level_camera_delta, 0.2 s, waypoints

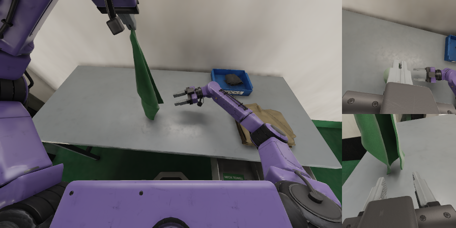R 30 531 444, -95 31 -8, -8 0 100, 54. L -124 146 430, 2 77 64, 100 0 -4, 3. Base. Head 0 57. Camera 1454, 0 84 54, 100 0 0

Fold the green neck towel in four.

R494503504499500508503 L500501500500500500497 B500500500
